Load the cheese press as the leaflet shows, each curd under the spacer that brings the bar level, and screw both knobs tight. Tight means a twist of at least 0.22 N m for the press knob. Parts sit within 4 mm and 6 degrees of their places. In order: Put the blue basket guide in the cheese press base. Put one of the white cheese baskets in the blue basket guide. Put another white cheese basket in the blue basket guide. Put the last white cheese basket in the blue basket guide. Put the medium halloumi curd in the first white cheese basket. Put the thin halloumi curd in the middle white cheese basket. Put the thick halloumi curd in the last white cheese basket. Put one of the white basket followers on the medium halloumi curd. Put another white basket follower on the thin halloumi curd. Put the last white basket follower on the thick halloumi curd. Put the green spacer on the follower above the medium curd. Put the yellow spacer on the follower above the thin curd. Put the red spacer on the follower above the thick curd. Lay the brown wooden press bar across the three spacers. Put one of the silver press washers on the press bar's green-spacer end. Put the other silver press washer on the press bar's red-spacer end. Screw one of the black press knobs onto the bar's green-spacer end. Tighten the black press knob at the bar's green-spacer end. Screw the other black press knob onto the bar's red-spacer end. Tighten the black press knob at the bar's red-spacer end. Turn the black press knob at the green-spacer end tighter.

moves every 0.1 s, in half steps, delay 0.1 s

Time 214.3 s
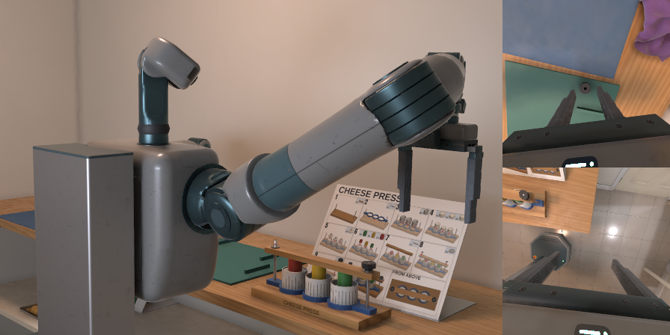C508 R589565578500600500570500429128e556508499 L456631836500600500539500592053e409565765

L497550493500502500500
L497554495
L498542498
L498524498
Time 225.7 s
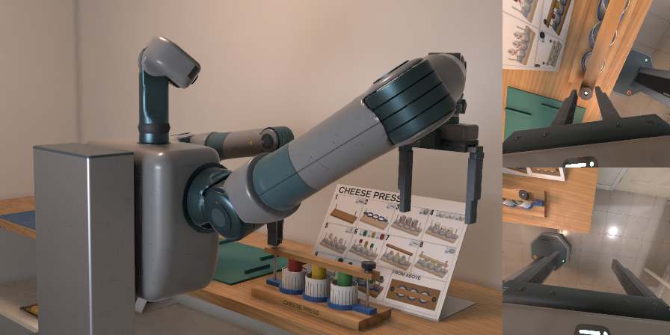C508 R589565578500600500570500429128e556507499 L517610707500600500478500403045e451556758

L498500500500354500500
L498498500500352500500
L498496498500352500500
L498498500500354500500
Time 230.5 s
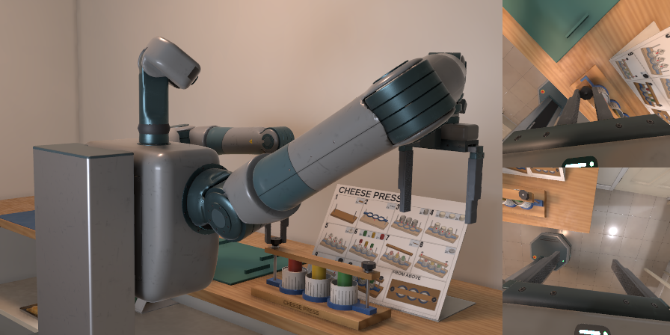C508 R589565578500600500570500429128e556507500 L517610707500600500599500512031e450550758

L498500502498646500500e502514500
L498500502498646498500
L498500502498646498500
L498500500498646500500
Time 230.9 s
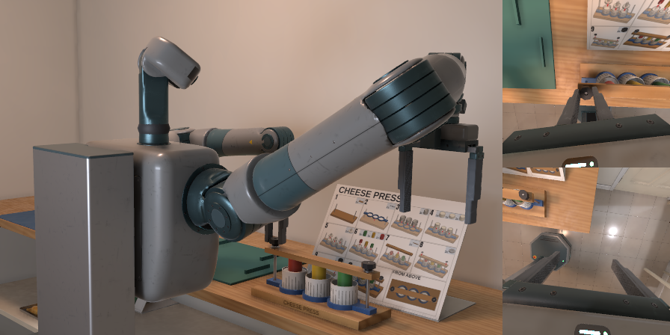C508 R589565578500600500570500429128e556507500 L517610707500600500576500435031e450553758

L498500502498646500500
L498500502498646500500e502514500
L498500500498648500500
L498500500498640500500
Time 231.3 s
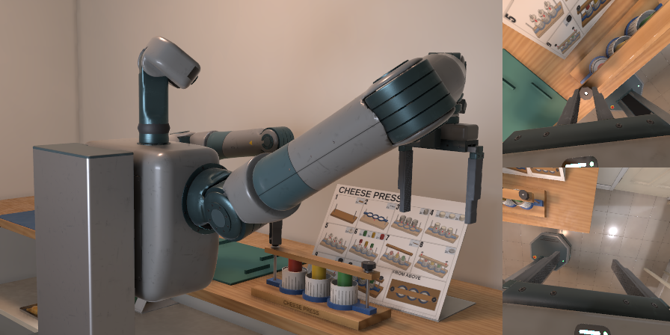C508 R589565578500600500570500429128e556507500 L517610707500600500504500400031e450555758

L498500500498600500500
L498500500498556500500
hold
hold
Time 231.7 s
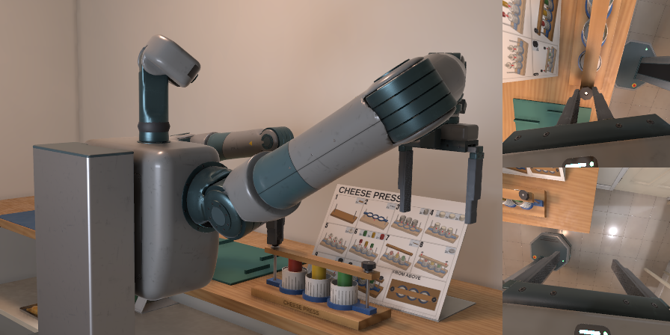C508 R589565578500600500570500429128e556507499 L517610707500600500452500412031e451556758

hold
hold
hold
L498500500498486500514
L498500500498466500500
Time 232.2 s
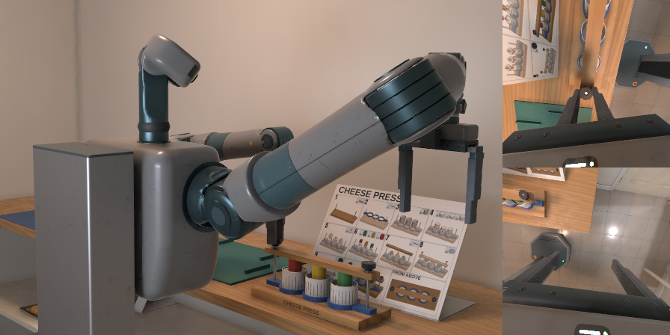C508 R589565578500600500570500429128e556507499 L517610707500600500451500413031e451557758

L498500500498428500500
L498498500500394500500
L496498499500368500500
L496498499500358500500e500490500
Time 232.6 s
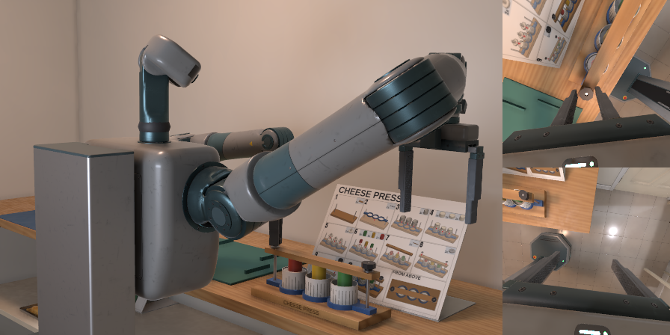C508 R589565578500600500570500429128e556507499 L517611707500600500491500400045e450557758

L496498499500354500500
L498498500500354500500
L498500500498354500500e498486500
L498500500498354500500
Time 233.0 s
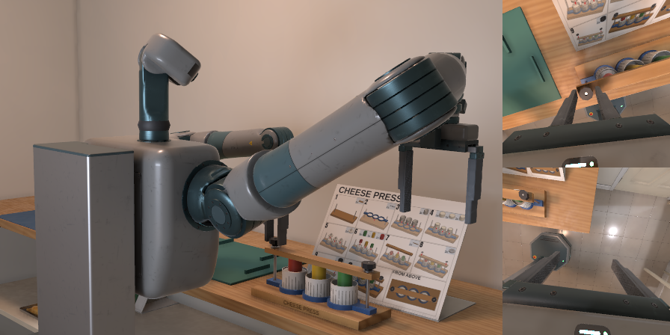C508 R589565578500600500570500429128e557507499 L517611707500600500567500425045e450555758

L496498501498352500500
L496496499500352500500
L496498499500352500500
L496498499500354500500
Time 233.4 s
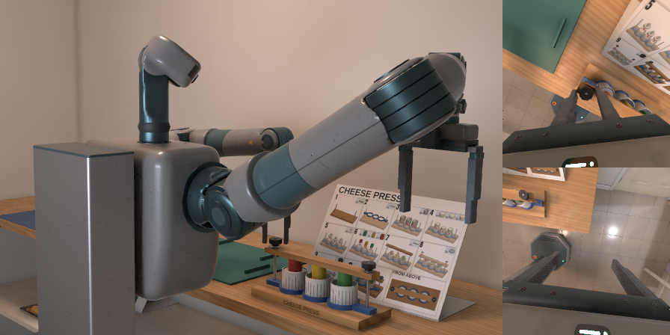C508 R589565578500600500570500429128e556507499 L517611707500600500600500499045e450553758

L496498499500354500500e498484500
L496498501498354500500
L496498501500352500500
L498498502500352500500
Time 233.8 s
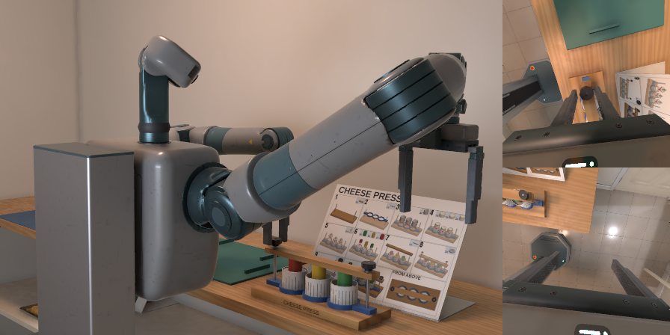C508 R589565578500600500570500429128e556507499 L517611707500600500568500573045e450550758

L498498500500352500500
L498498500500354500500
L498498500500354500500e498482500
L496498499500354500500
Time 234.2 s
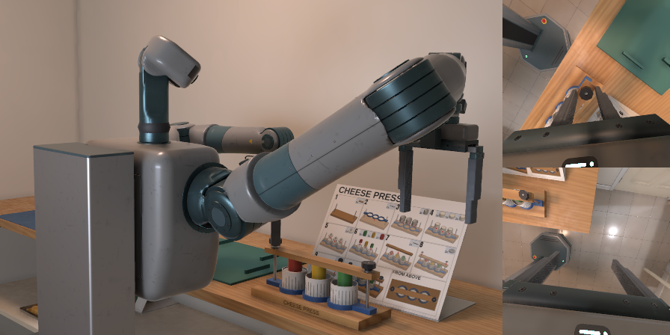C508 R589565578500600500570500429128e556507499 L518611707500600500492500600045e449549758

L496498499500354500500
L496498501500352500500
L496498501500352500500
L498498502500352500500e498480498
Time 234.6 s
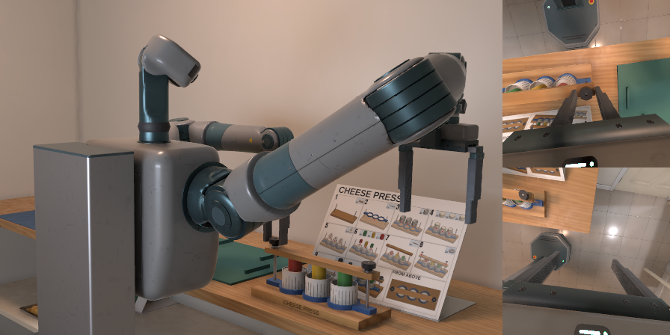C508 R589565578500600500570500429128e556507499 L517611707500600500421500561045e449546757

L498500500500354500500
L498500500500362500500
L498500500500400500500
L498498500500444500500
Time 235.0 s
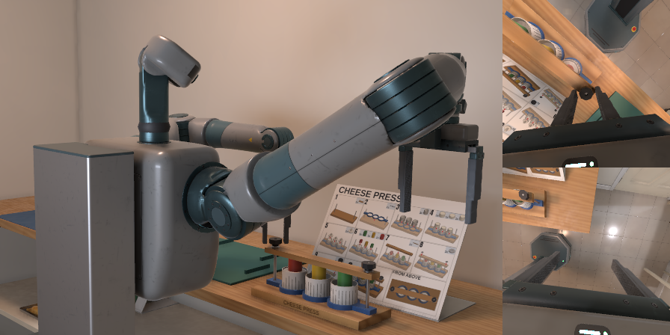C508 R589565578500600500570500429128e556507499 L517611707500600500401500485045e449543757

hold
L496498501
hold
hold
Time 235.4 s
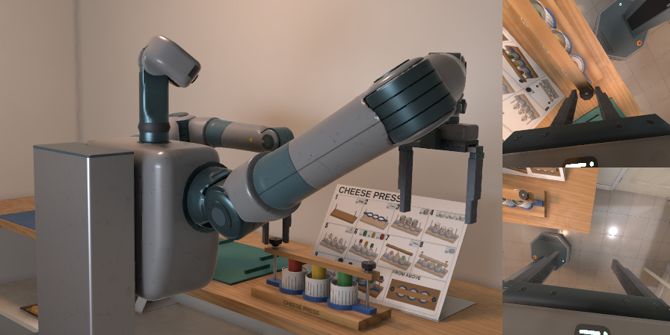C508 R589565578500600500570500429128e556507499 L517611707500600500405500470045e449542757

L496498499500514500476
L498498500500532500500
L498498500500570500500
L498498500500606498500
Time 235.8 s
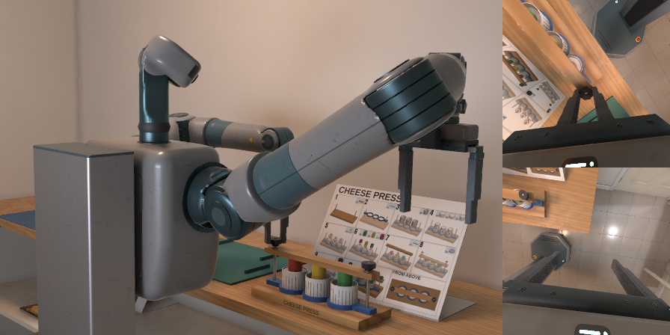C508 R589565578500600500570500429128e556507499 L517611707499600500402500479031e449542757

L496498497500632498500
L496498499500644500500e502516502
L496498499500646500500
L496498499500648500500
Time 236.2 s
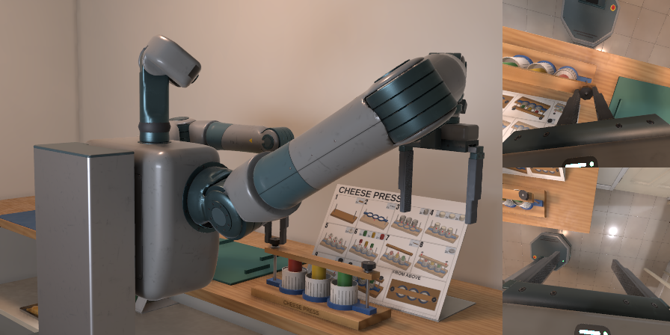C508 R589565578500600500570500429128e556507499 L518611707500600500413500549031e449545757

L496498499500648500500
L496498499498648500500e500512502
L496498499498648500500
L496498501498646500500
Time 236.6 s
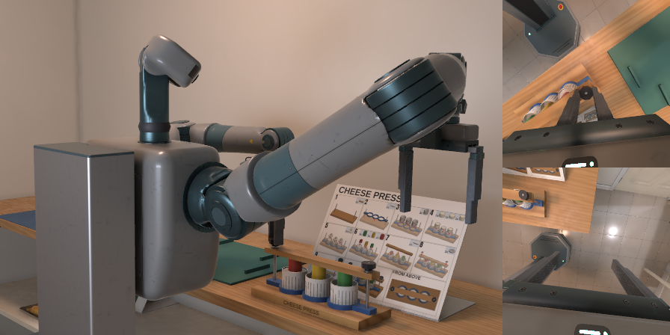C508 R589565578500600500570500429128e556507499 L518611707500600500478500598031e449548758

L496498501498646500500
L496498501498648500500
L496498501498648500500
L496498501498648500500e500516502
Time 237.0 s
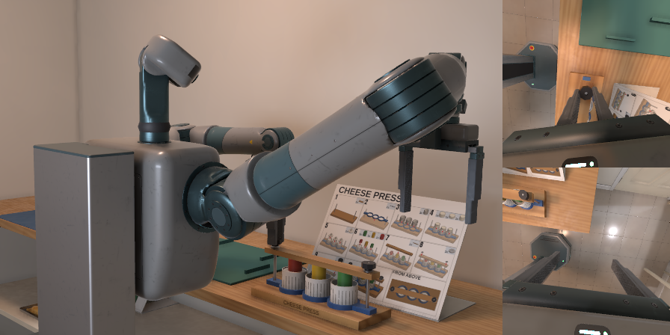C508 R589565578500600500570500429128e556507499 L518611707500600500557500582031e450550758

L496498501498646500500
L496498501500646500500
L495498503500648500500
L495498503500648500500
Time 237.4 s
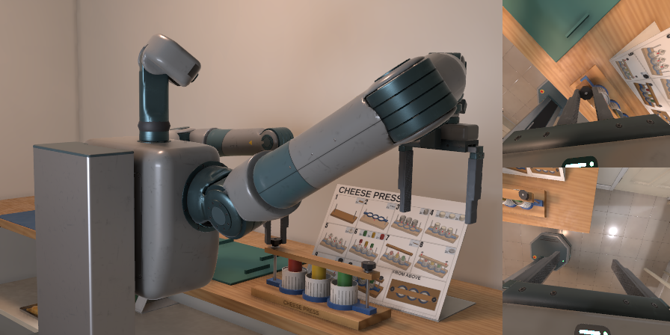C508 R589565578500600500570500429128e556507499 L517611706500600500599500513031e450552758

L495498503500648500500e500506500
L495498503500646500500
L497498504500646500500
L498498502500646500500
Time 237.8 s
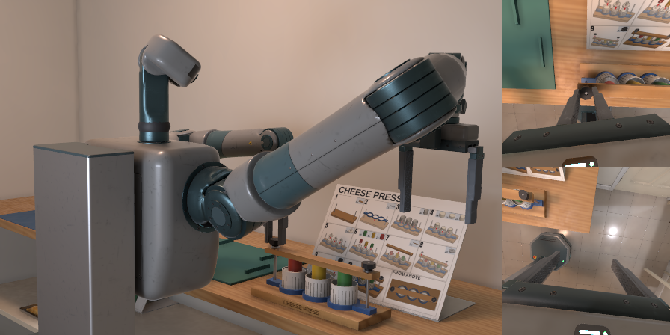C508 R589565578500600500570500429128e556507499 L517611706500600499576500435031e450554758

L498498502500648500500
L498498502500648500500
L498498502500648500500
L498498502500640500500e504508499
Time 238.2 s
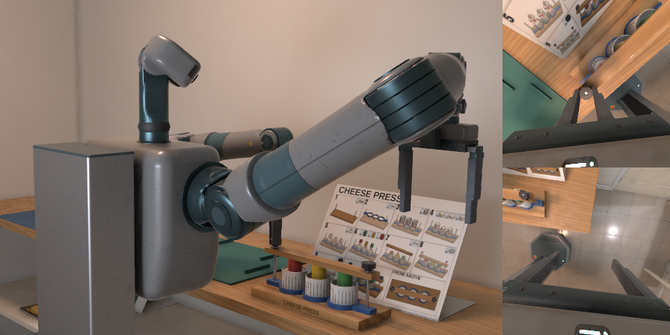C508 R589565578500600500570500429128e556507500 L517611707500600499503499400031e450556758

L498498500500602500500
hold
L498498500
hold
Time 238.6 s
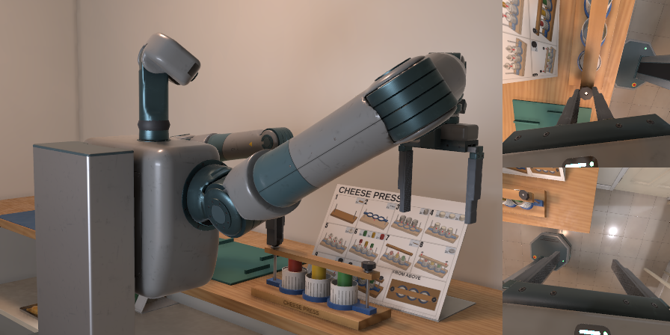C508 R589565578500600500570500429128e557507499 L517611707499600500452499413031e450557758

hold
hold
L498498500500486500515
L498498500500468500514
L498498500500430500500
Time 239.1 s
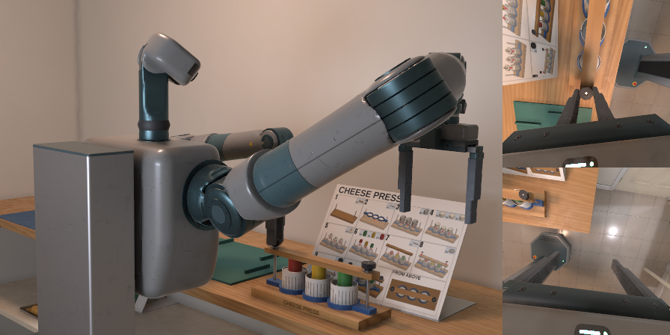C508 R589565578500600500570500429128e557507499 L517611707500600500452500412045e451557758

L496498499500394500500
Re502498502 L496498501500368500500e498488502
L496498501500358500500
L498498502500354500500
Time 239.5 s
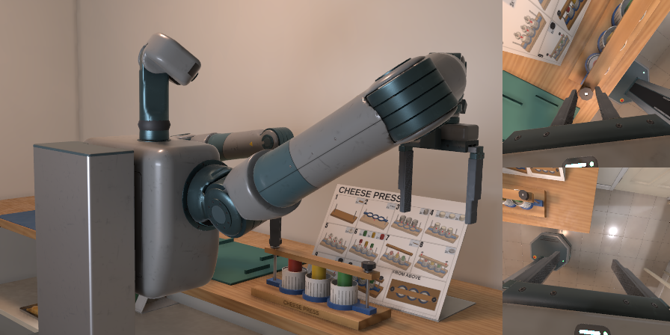C508 R589565578500600500570500429128e557507499 L517611707500600500500500400045e451557758

L498498500500354500500
L498498500500354500500e498486500
L498498500500354500500
L498498500500352500500
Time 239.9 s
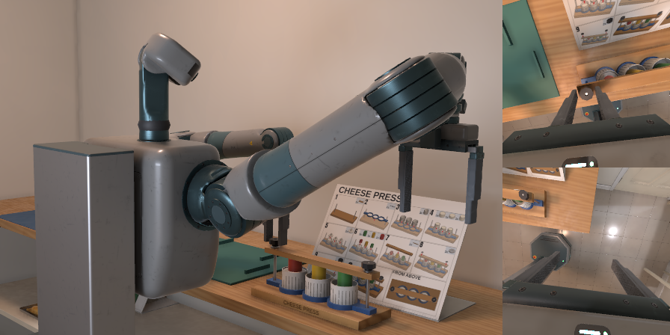C508 R589565578500600500570500429128e556507499 L517611707500600500573500432045e450554758

L496496499498352500500
L496498499500352500500
L496498501500354500500
L498498500500354500500
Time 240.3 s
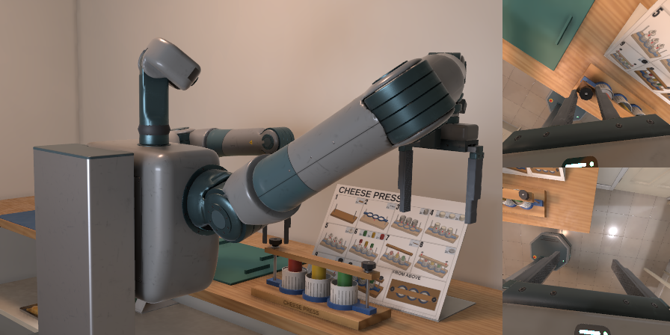C508 R589565578500600500570500429128e556508500 L517611707500600499600500508045e450552758

L498498500500354500500
L498498500500352500500e500486500
L496498499500352500500
L496498499500352500500
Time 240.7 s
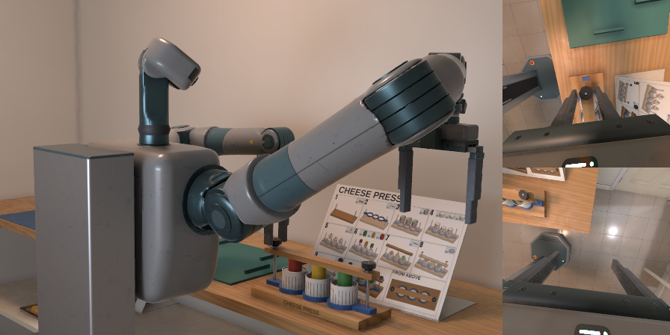C508 R589565578500600500570500429128e556508500 L518611707500600500561500579045e450551758

L496500499500354500500
L496500499500354500500e498486500
L496498499500354500500
L496498499500352500500
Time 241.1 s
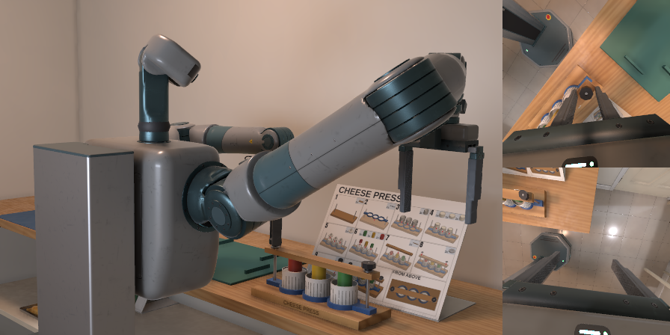C508 R589565578500600500570500429128e556507499 L518611707500600500483500598045e449548758

L498498500500352500500
L498498500500352500500e501478496
L498498500500354500500
L498498500500354500500
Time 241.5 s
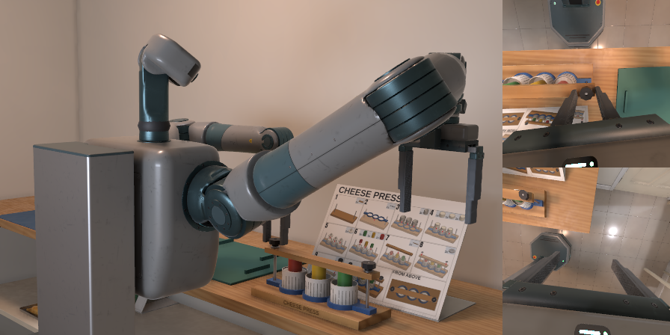C508 R589565578500600500570500429128e556507499 L517611707500600500415500553045e449546758

L496498499500362500500
L496498501500400500500
L496498501500444500500
hold
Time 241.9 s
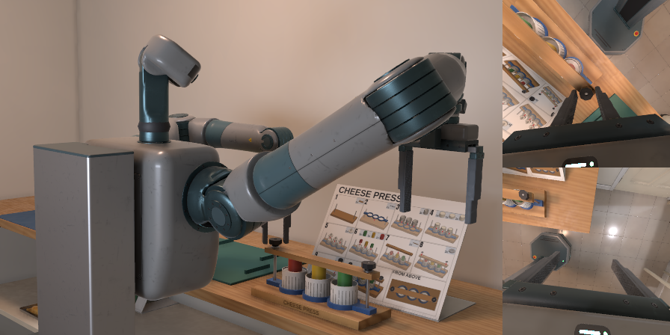C508 R589565578500600500570500429128e556507499 L517611707500600500402500480045e448543757

L498500500
hold
hold
L498498500500514500476
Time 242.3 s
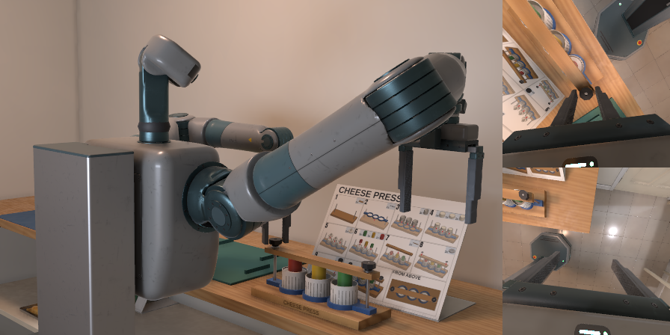C508 R589565578500600500570500429128e556507499 L517611707500600500404500471045e449543757

L496498499500532500500
L496500501500570500500
L498500502500606500500
L498498502500632500500
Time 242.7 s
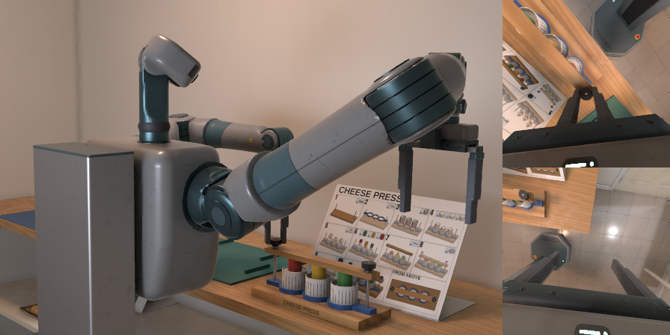C508 R589565578500600500570500429128e556507499 L517611707500600500401500486031e449543757

L498498502500644500500e502516502
L498498502500646498500
L498498502500646498500
L498498502500646498500
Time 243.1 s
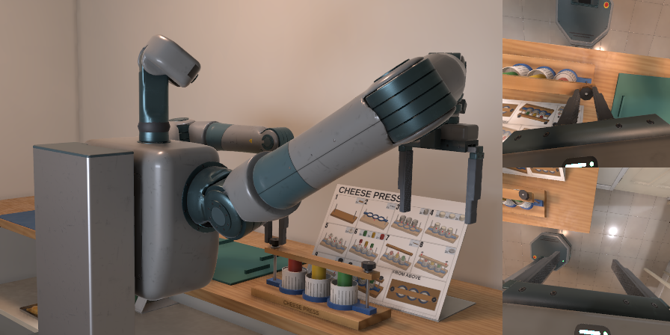C508 R589565578500600500570500429128e556507499 L517611707500600500419500559031e449546757

L498498500500648498500e502512500
L498498500500648498500
L498498500500648498500
L498498500498648498500
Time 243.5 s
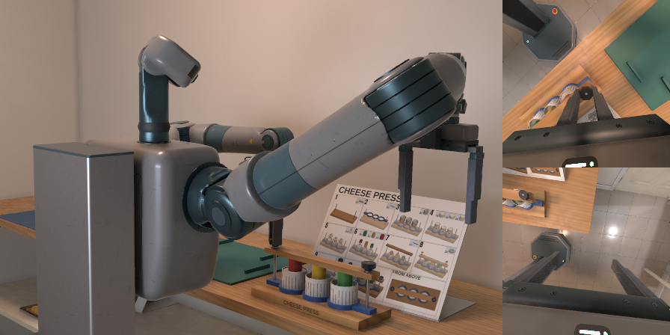C508 R589565578500600500570500429128e556507499 L517611707500600500489500599031e449548758

L498498500498648498500
L498500500498646500500e500514502
L498500500498646500500
L498500500498646500500
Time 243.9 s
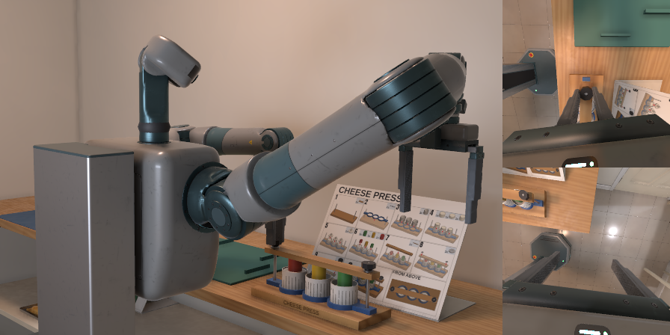C508 R589565578500600500570500429128e556507499 L517611707500600500566500575031e450551758

L498500500498648500500
L498500500498648500500
L496500499498648500500e500510500
L496498499498648500500
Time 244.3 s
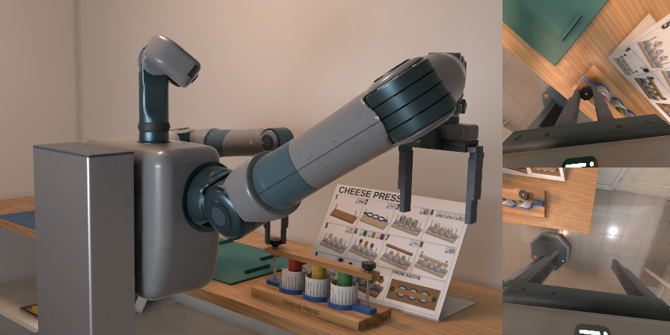C508 R589565578500600500570500429128e556507499 L517611707500600500600500502031e450553758

L496498499498646500500
L496498499500646500500
L496498499500646500500
L496498499500648500500e502510500
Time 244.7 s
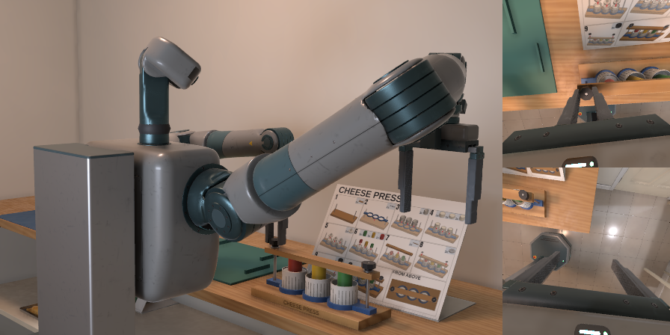C508 R589565578500600500570500429128e556507500 L517611707500600500569500427031e450555758

L496498499500648500500
L496498499500648500500
L496500499500640500500
L496500499500602500500
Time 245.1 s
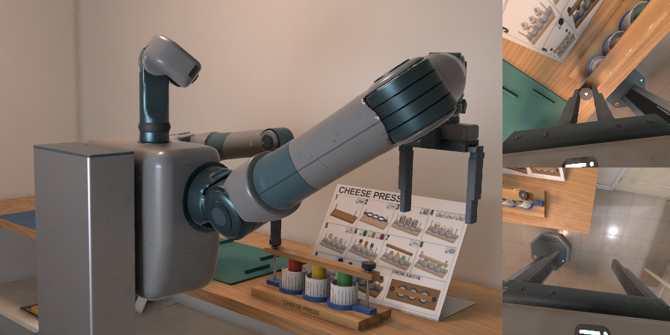C508 R589565578500600500570500429128e556507499 L517611707500600500493500400031e450556758

hold
hold
hold
hold
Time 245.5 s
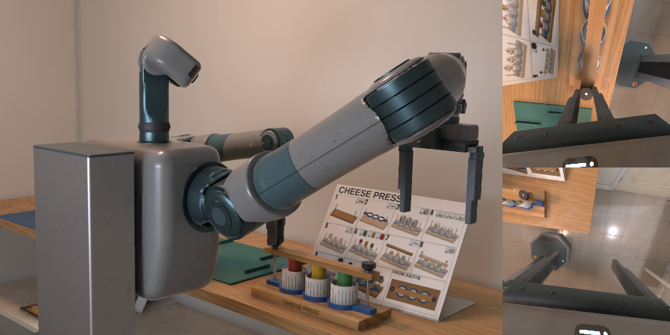C508 R589565578500600500570500429128e556507499 L517611707500600500451500413031e451558758

hold
L496498499500488500514
L496498499500468500500
L496498499500430500500
L498498500500394500500e500490500
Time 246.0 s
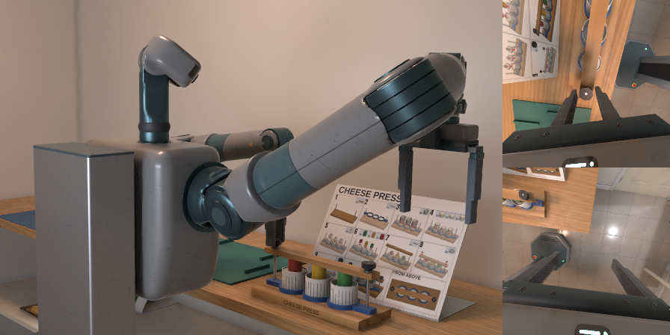C508 R589565578500600500570500429128e556507499 L517611707500600500456500410045e451558758

L498498500500368500500
L498498502500358500500
L498500502500354500500
L498500502498354500500e498490500
